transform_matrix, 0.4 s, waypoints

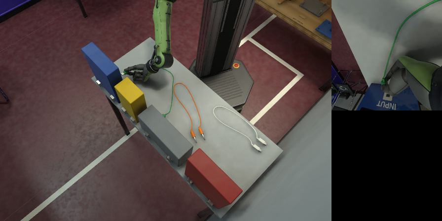R 138 -650 48, -36 -93 -10, 1 11 -99, 3, tips 16 33 124, 16 56 125, 7 46 62, -10 44 56. Camera 860 -657 1029, -42 11 -90, 31 95 -3
matrix: -0.934 0.009 -0.357 0.138 0.356 0.106 -0.928 -0.650 0.030 -0.994 -0.102 0.048; gripper: 0.003; thumb: 0.016 0.033 0.124; index: 0.016 0.056 0.125; middle: 0.007 0.046 0.062; ring: -0.010 0.044 0.056

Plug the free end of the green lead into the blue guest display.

matrix: -0.939 0.016 -0.343 0.148 0.343 0.109 -0.933 -0.678 0.023 -0.994 -0.108 0.043; gripper: 0.000; thumb: 0.018 0.050 0.118; index: 0.019 0.040 0.119; middle: 0.007 0.045 0.063
